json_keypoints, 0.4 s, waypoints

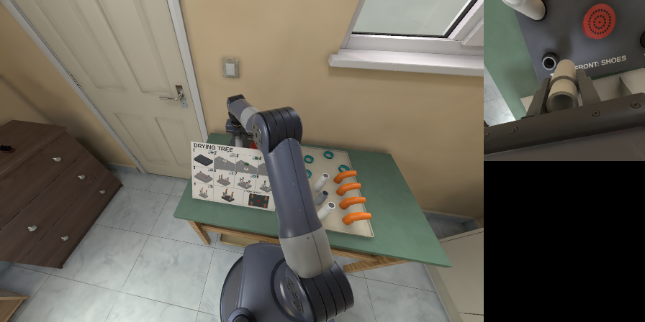R 629 286 187, 14 0 -99, 0 -100 0, 37. Base. Head 10 51. Camera 17 167 769, 63 11 -77, 17 -99 0
{"arm": {"points": [612.0, 286.5, 305.6, 628.4, 314.9, 186.7, 628.7, 257.8, 186.8]}, "base": [0.0, 0.0, 0.000], "head": [0.169, 0.882]}

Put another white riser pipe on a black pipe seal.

{"arm": {"points": [626.7, 317.5, 294.8, 643.3, 327.4, 176.0, 643.4, 307.4, 176.0]}, "base": [0.0, 0.1, 0.000]}
